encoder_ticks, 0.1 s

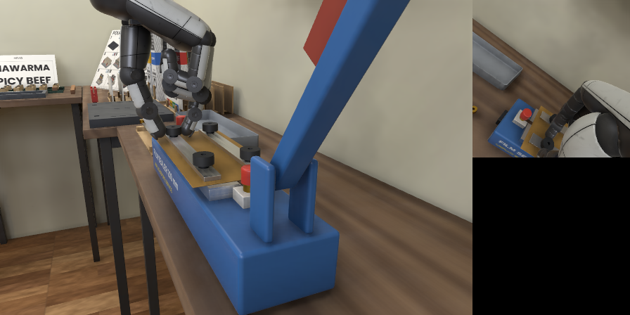R joints 8 -20 116 -9 56 -24, 517 -25 98, 0 0 -100, 100 -2 0, 7, tips 22 47 176, 22 88 178, 9 63 95, -14 59 84, -31 57 76. Torso joints 203. Base. Camera 411 -507 205, 37 88 -31, 92 -39 0
2138,1816,3365,1944,2686,1772,7,22,47,176,22,88,178,9,63,95,-14,59,84,-31,57,76,203,0,0,2048

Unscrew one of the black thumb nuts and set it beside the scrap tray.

2146,1819,3363,1963,2688,1738,0,22,51,175,22,82,176,9,63,95,-14,60,84,-30,57,77,203,0,0,2048
